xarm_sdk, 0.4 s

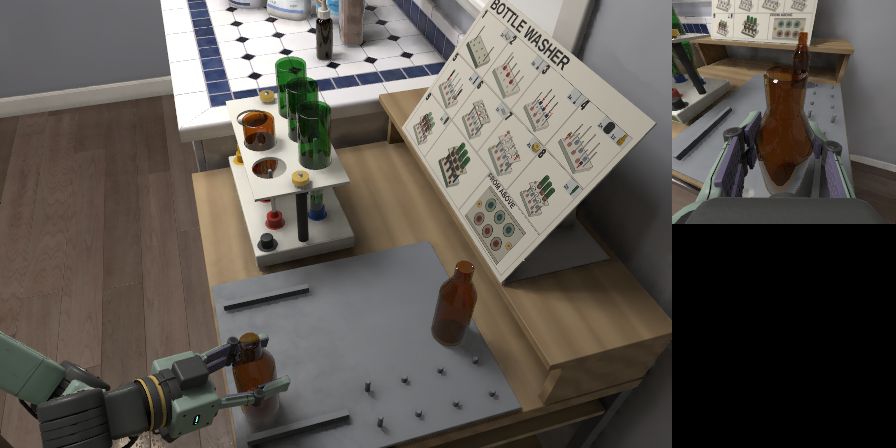R 714 -188 906, 89 28 -36, 29 -96 0, 56. Base. Camera 689 -602 1582, 21 68 -70, 96 -28 1
arm.set_servo_cartesian([714.0, -188.2, 905.9, -179.5, -68.9, 16.7])
arm.set_gripper_position(396)
base.move(0.0, 0.0, 0.0)

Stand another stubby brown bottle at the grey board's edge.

arm.set_servo_cartesian([716.3, -189.3, 899.5, -180.0, -68.6, 17.2])
arm.set_gripper_position(329)
base.move(-0.1, -0.1, 0.0)
